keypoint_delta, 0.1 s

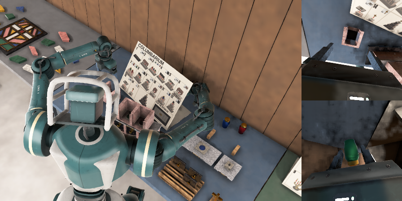R 220 1276 1213, -49 61 63, -79 0 -61, 54. L -185 1117 1137, 0 100 1, 75 0 -66, 106. Base. Camera 1308, 3 75 66, 100 -4 0

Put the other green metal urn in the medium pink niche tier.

R500500500494500495506500505 L500500500503500497496500503 B500500500
